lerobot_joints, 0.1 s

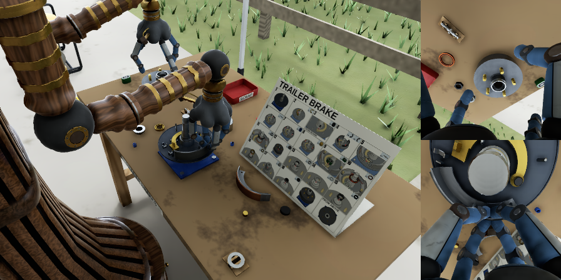R joints 4 -5 -12 98 0 -96 26, 477 -173 100, -5 2 -100, 95 -32 -6, 6, tips 0 -13 178, 10 -1 177, -2 13 178, -12 1 177. L joints 2 -1 -2 107 0 -106 1, 526 233 197, 0 0 -100, -100 1 0, 113, tips 0 66 179, 146 0 158, 0 -66 179, -144 0 159. Torso joints 675. Base. Camera 22 -794 797, 45 60 -66, 81 -59 0
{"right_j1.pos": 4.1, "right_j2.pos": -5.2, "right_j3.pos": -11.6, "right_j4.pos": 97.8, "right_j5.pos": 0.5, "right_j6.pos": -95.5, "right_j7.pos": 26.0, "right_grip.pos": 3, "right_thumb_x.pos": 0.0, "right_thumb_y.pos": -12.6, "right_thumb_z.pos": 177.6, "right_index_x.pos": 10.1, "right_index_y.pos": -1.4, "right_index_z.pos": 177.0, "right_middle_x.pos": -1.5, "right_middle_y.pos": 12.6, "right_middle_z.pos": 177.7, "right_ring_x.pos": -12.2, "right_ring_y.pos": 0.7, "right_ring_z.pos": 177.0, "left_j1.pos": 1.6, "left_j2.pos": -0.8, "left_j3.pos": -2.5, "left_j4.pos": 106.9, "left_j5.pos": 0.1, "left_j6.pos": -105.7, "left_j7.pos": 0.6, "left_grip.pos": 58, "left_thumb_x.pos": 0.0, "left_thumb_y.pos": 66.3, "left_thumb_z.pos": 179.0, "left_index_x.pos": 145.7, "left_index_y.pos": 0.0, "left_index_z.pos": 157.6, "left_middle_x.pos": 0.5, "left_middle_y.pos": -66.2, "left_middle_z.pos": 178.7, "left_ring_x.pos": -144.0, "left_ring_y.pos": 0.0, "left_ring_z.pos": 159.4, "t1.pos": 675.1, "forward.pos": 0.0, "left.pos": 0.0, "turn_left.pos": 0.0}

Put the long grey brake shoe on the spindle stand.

{"right_j1.pos": 4.1, "right_j2.pos": -5.1, "right_j3.pos": -11.6, "right_j4.pos": 97.8, "right_j5.pos": 0.6, "right_j6.pos": -95.7, "right_j7.pos": 26.0, "right_grip.pos": 0, "right_thumb_x.pos": 0.0, "right_thumb_y.pos": -13.7, "right_thumb_z.pos": 177.7, "right_index_x.pos": 11.1, "right_index_y.pos": -1.6, "right_index_z.pos": 177.0, "right_middle_x.pos": -1.6, "right_middle_y.pos": 13.7, "right_middle_z.pos": 177.8, "right_ring_x.pos": -13.3, "right_ring_y.pos": 0.9, "right_ring_z.pos": 177.0, "left_j1.pos": 1.6, "left_j2.pos": -0.8, "left_j3.pos": -2.5, "left_j4.pos": 106.9, "left_j5.pos": 0.1, "left_j6.pos": -105.7, "left_j7.pos": 0.6, "left_grip.pos": 58, "left_thumb_x.pos": 0.0, "left_thumb_y.pos": 66.0, "left_thumb_z.pos": 179.0, "left_index_x.pos": 145.4, "left_index_y.pos": 0.0, "left_index_z.pos": 157.6, "left_middle_x.pos": 0.4, "left_middle_y.pos": -65.8, "left_middle_z.pos": 178.8, "left_ring_x.pos": -146.5, "left_ring_y.pos": 0.0, "left_ring_z.pos": 157.0, "t1.pos": 675.1, "forward.pos": 0.0, "left.pos": -0.1, "turn_left.pos": 0.0}
